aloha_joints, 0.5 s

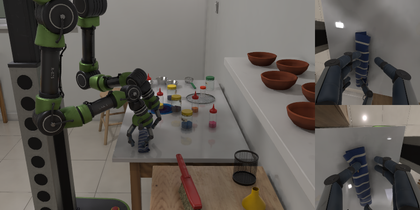R joints -37 -17 119 -15 -77 -148, 323 -60 29, -19 -2 -98, -98 -8 19, 30, tips 0 -24 146, 12 23 147, -12 23 147. L joints -36 -15 121 -21 -81 -141, 354 62 59, -11 -1 -99, 99 8 -11, 31, tips 0 25 146, 12 -23 147, -12 -24 147. Torso joints 618. Base. Camera 507 -1347 728, -7 93 -37, 100 7 -1
[-0.620, -0.256, 2.116, -0.371, -1.405, -2.461, 0.25, 0.000, 0.025, 0.146, 0.012, -0.023, 0.147, -0.012, -0.024, 0.147, -0.640, -0.298, 2.071, -0.270, -1.342, -2.586, 0.24, 0.000, -0.024, 0.146, 0.012, 0.023, 0.147, -0.012, 0.023, 0.147, 0.618, 0.000, 0.000, 0.000]

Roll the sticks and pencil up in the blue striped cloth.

[-0.595, -0.345, 2.184, -0.339, -1.404, -2.488, 0.25, 0.000, 0.025, 0.146, 0.012, -0.023, 0.147, -0.012, -0.024, 0.147, -0.639, -0.299, 2.074, -0.269, -1.344, -2.587, 0.25, 0.000, -0.024, 0.146, 0.012, 0.023, 0.147, -0.012, 0.024, 0.147, 0.618, 0.000, 0.000, 0.000]
